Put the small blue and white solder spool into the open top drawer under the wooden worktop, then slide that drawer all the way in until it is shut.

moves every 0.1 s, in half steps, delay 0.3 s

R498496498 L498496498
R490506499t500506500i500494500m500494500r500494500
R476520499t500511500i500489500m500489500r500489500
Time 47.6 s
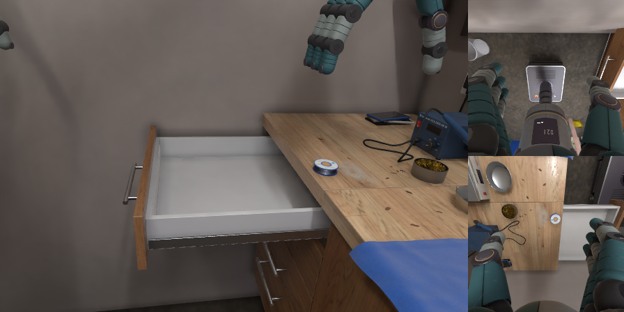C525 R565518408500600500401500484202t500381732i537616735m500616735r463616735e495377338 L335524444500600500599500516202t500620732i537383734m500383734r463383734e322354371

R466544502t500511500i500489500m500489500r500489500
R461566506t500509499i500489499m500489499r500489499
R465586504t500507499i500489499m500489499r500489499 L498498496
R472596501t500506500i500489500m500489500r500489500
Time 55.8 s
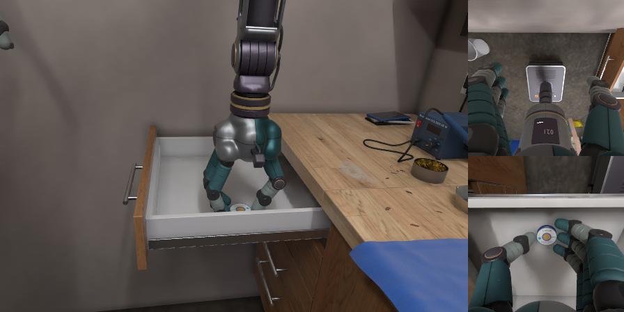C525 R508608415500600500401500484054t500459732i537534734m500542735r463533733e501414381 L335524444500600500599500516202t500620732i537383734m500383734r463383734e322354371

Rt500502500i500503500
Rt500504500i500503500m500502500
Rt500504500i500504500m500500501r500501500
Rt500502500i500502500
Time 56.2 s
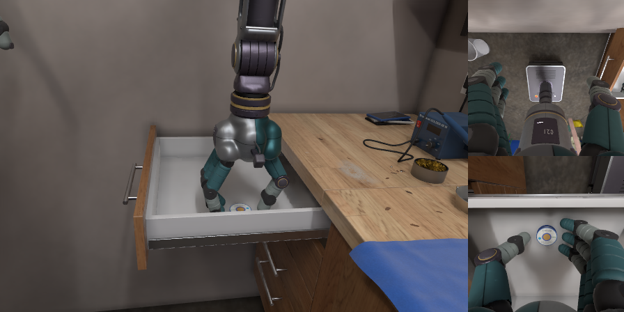C525 R508608415500600500401500484081t500445732i537545734m500554734r463547734e501414381 L335524444500600500599500516202t500620732i537383734m500383734r463383734e322354371

Rt500502500m500496500
Ri500499500m500495500
Rm500495500
R498494498m500495500
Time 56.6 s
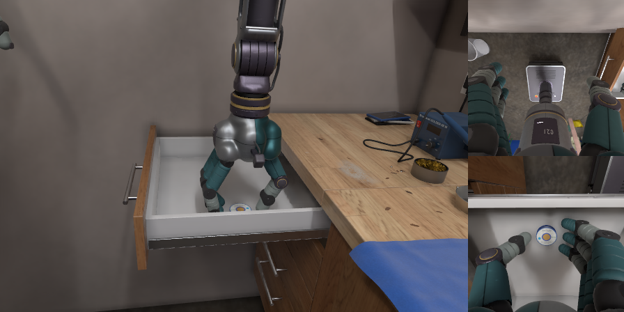C525 R507608415500600500401500484078t500448732i537549734m500555735r463547734e502414381 L335524444500600500599500516202t500620732i537383734m500383734r463383734e322354371

R498476500t500507499i500497500m500497500r500497500
R494452501t500501500i500500501m500497500r500500501
R484424502t500499500r500501500
R468410501500498498500i500501500m500499500r500501500
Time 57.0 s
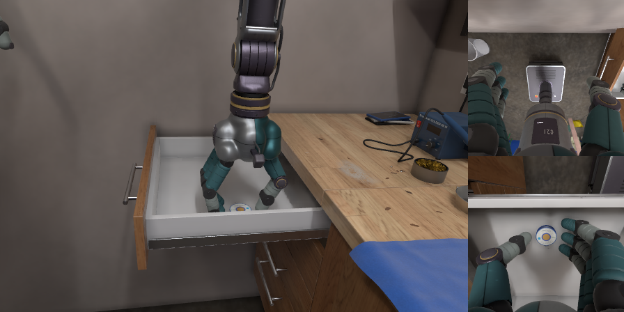C525 R507608415500600500401500484073t500449732i537548734m500550735r463548734e501414381 L335524444500600500599500516202t500620732i537383734m500383734r463383734e322354371

R447410503500496496500
R429422503498496496500
R417436505496496496500
R411446509496494496500e439450528 L498498498
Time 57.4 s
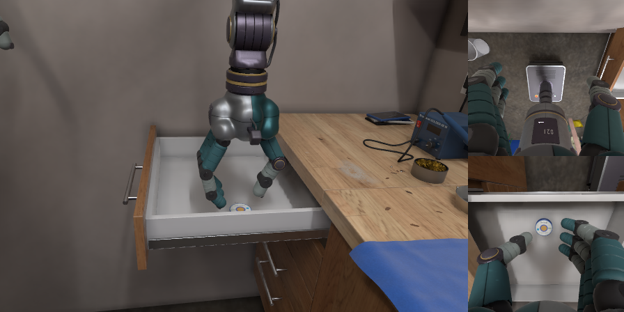C525 R504594416501600501401501483069t500450732i537548735m500548735r463548735e496401378 L335524444500600500599500516202t500620732i537383734m500383734r463383734e322354371

R406454510496494496500e449464523
R400462510498494496500e451472525
R396478509498494496500e450484537
R394492509498494496500e453500545 L498496498
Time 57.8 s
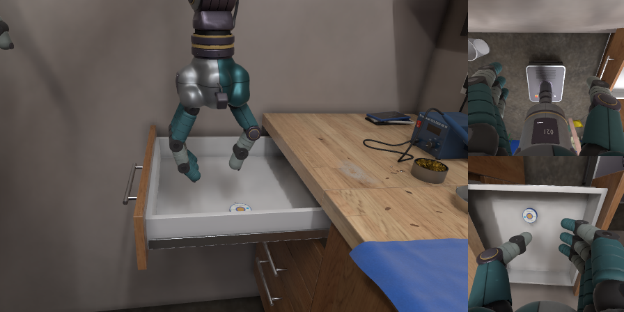C525 R487579418505600502402505480070t500450732i537548735m500548735r463548735e481385384 L335524444500600500599500516202t500620732i537383734m500383734r463383734e323354371

R392498509499494494500e461508546
R392496509498494496500
R395494507498494496500
R395496503498494496500
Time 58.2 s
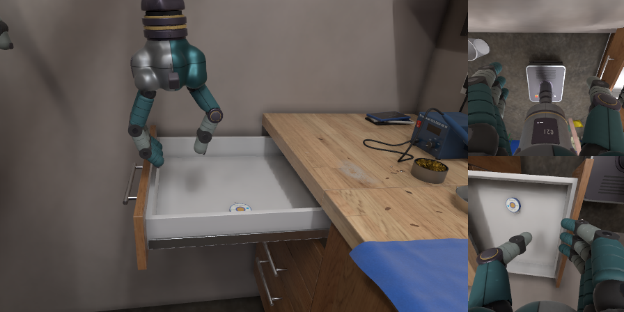C525 R466573421509600502403509476070t500450732i537548735m500548735r463548735e469379391 L335524444500600500599500516202t500620732i537383734m500383734r463383734e323354371

R393496505500494496500
R391496509500496498500
R391500507498496498500
R391508505498494496500
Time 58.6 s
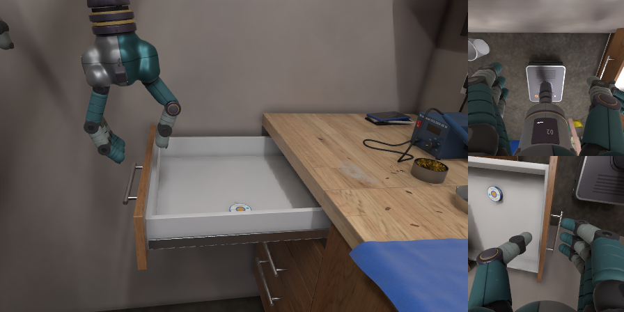C525 R443573423514599502405514472070t500450732i537548735m500548735r463548735e460381400 L335524444500600500599500516202t500620732i537383734m500383734r463383734e323353371

R403528504500492496500
R417554501500492496500
R440578500500494496500
R456590497500494496500
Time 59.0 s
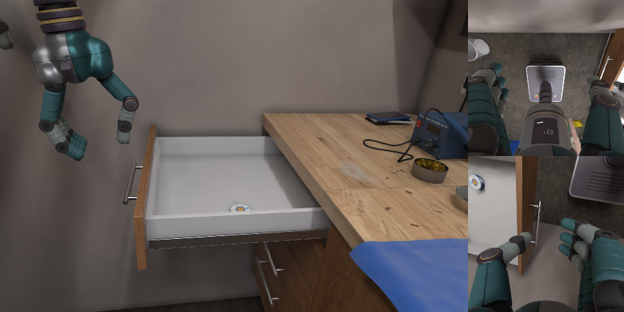C525 R420574426518598502407517469070t500450732i537548735m500548735r463548735e447386412 L335524444500600500599500516202t500620732i537383734m500383734r463383734e323353371

R470598499500494498500e474614560
R482600500502494498500e481616548
R496598500502494498500e488608539
R504590500502494498500e493598527
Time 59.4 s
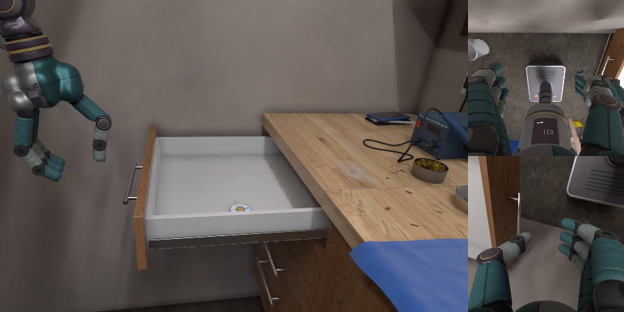C525 R406590426523597502409522465070t500450732i537548735m500548735r463548735e434405429 L335524444500600500599500516202t500620732i537383734m500383734r463383734e323353371

R512572503
R516554502
R512526501502498502500
hold
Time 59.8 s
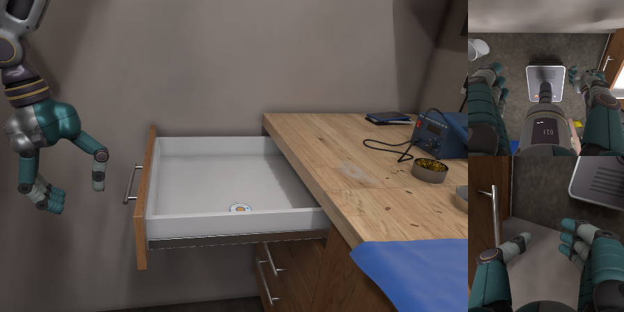C525 R404612427526596503411525461070t500450732i537548735m500548735r463548735e429428438 L335524444500600500599500516202t500620732i537383734m500383734r463383734e323353371

hold
R498496498502500500500
hold
R506498499
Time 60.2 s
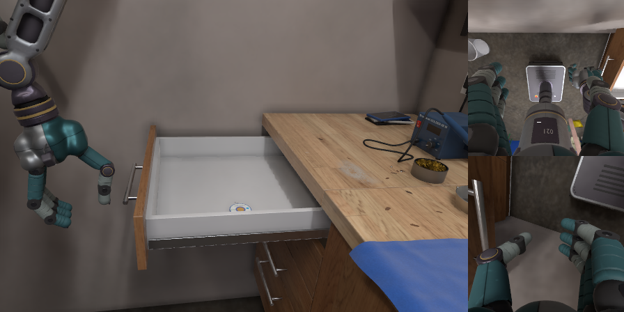C525 R406620427526597503412525460070t500450732i537548735m500548735r463548735e430436439 L335524444500600500599500516202t500620732i537383734m500383734r463383734e323354370

R518496502
R532498505
R544498507
R557498510502500500500
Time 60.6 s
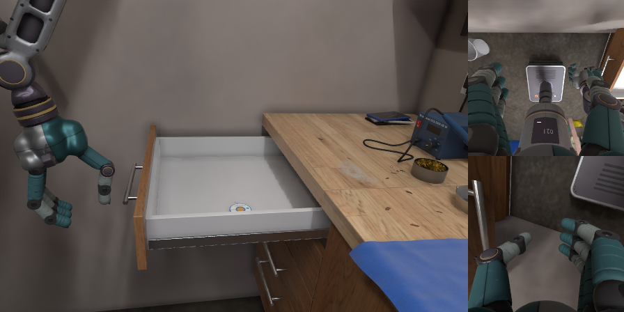C525 R407620427526597504412525460070t500450732i537548735m500548735r463548735e430436439 L335524444500600500599500516202t500620732i537383734m500383734r463383734e323354370

R571498513
R583498515
R603500519
R611500520t500496501
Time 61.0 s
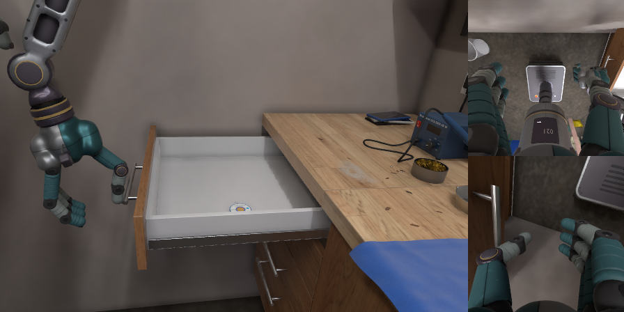C525 R416620429526597504412525460069t500450732i537548735m500548735r463548735e437434437 L335524444500600500599500516202t500620732i537383734m500383734r463383734e323354370

R615502518
R613502518
R611498514t500496500
R611496514
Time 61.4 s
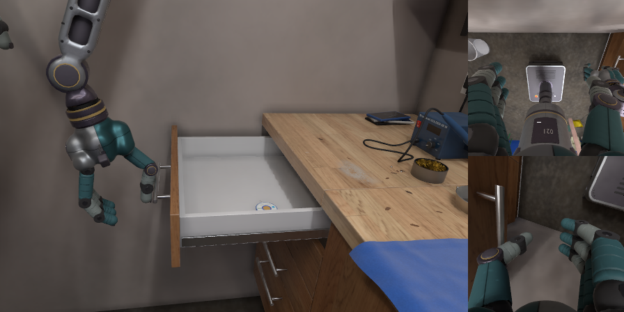C525 R436621432526596505412526460068t500452732i537548735m500548735r463548735e448431433 L335524444500600500599500516202t500620732i537383734m500383734r463383734e323354370

R615496514
R617496516
R615496516
R613496516
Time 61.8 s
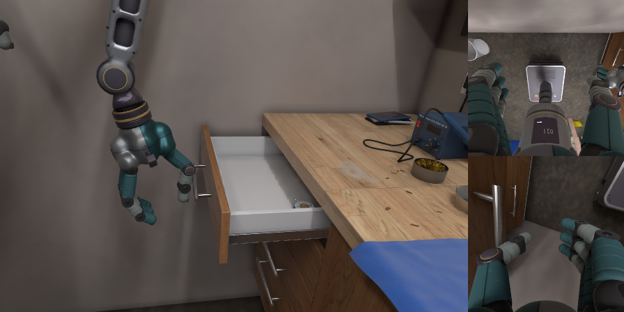C525 R460621436526596505412526460070t500449732i537548735m500548735r463548735e459428427 L335524444500600500599500516202t500620732i537383734m500383734r463383734e323354371

R613496516t500499500
R609494515
R597492514
R581492512
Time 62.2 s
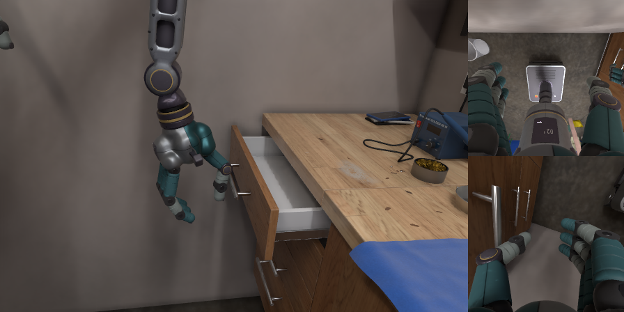C525 R484622440526597504412525459071t500448732i537548735m500548735r463548735e465427423 L335524444500600500599500516202t500620732i537383734m500383734r463383734e322354370

R561492510
R548494507t500499500
R540496504t500499500
R534496502t500501500
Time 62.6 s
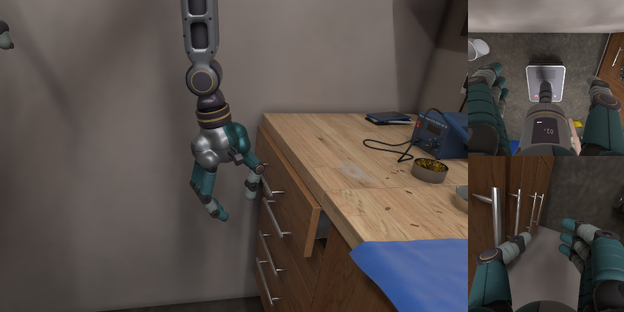C525 R505621443525597504412524460071t500448732i537548735m500548735r463548735e466428423 L335524444500600500599500516202t500620732i537383734m500383734r463383734e322354370

R524496502t500501500
R518494504
hold
Rt500494501
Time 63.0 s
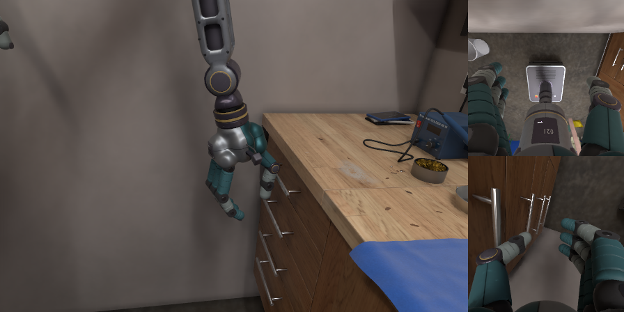C525 R515621444525597504412525460069t500450732i537548735m500548735r463548735e465430424 L335524444500600500599500516202t500620732i537383734m500383734r463383734e322354370

Rt500492501 L500498498
Rt500490501
R501496494t500489501
R485492490t500488501
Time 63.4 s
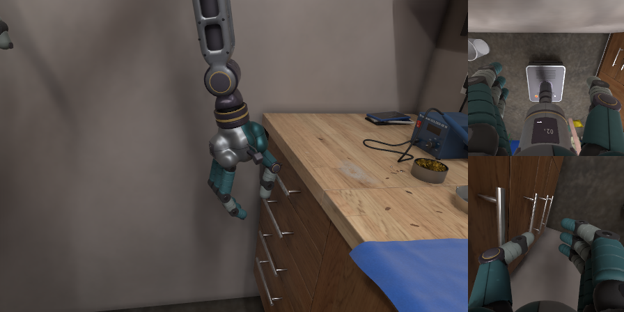C525 R516621445527596505412527461064t500456731i537548735m500548735r463548735e466430423 L335524444500600500599500516202t500620732i537383734m500383734r463383734e322354370

R459488484t500486501i500503500m500502500r500503500
R430482479t500486500i500508500m500508500r500508500e483478504
R412476479t500489500i500513500m500513500r500514500
R410474479i500512500m500513500r500513500 L496496498
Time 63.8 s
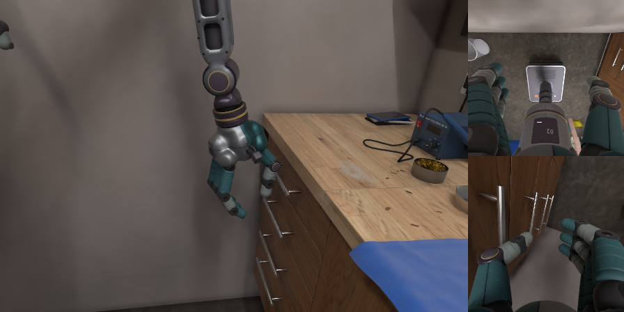C525 R515620445528596505412527461070t500449732i537548735m500548735r463548735e467429422 L335524444500600500599500516202t500620732i537383734m500383734r463383734e323354371

R420478480i500508500m500508500r500508500
R441484486
R465490492
R485494494
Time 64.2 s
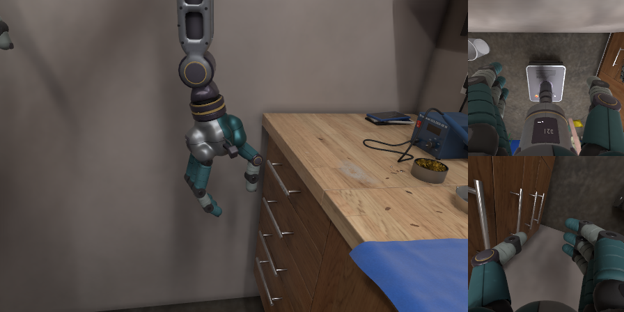C525 R499616442527596505412527461095t500436732i537559735m500559735r463560735e467422420 L335524444500600500599500516202t500620732i537383734m500383734r463383734e322354371

hold
hold
hold
hold
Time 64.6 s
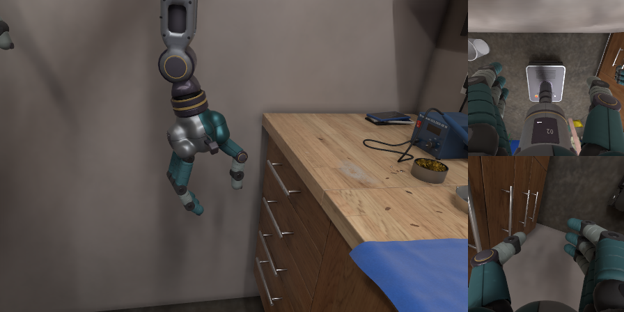C525 R490614440526596505412526460099t500435732i537562735m500562735r463562735e466419420 L335524444500600500599500516202t500620732i537383734m500383734r463383734e323354371

hold
hold
hold
hold
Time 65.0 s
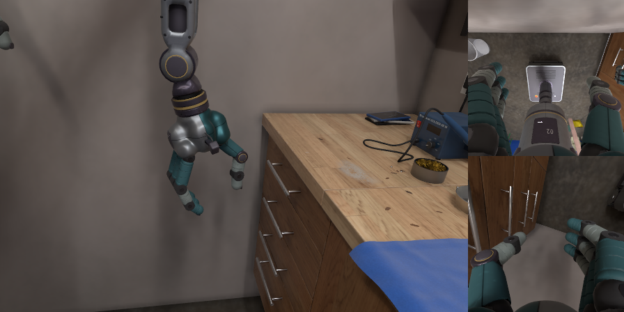C525 R490614440526597505412525460099t500435732i537562735m500562735r463562735e465419420 L335524444500600500599500516202t500620732i537383734m500383734r463383734e323354371

hold
hold
hold
hold
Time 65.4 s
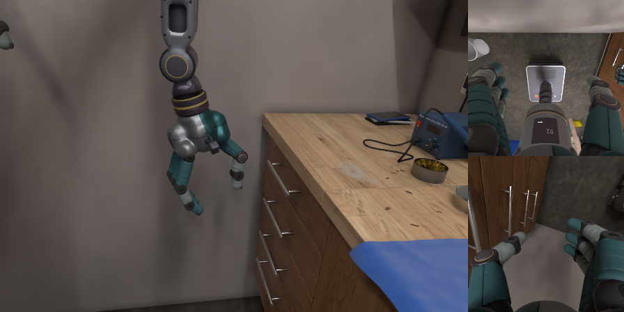C525 R490614440526597505412525460099t500435732i537562735m500562735r463562735e465419420 L335524444500600500599500516202t500620732i537383734m500383734r463383734e322354371

hold
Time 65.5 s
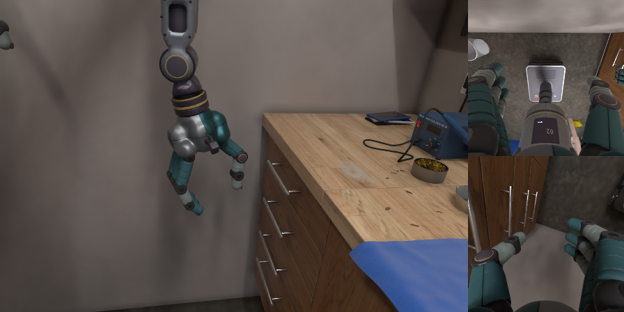C525 R490614440526597505412525460099t500435732i537562735m500562735r463562735e465419420 L335524444500600500599500516202t500620732i537383734m500383734r463383734e322354371

hold
R498496498
done
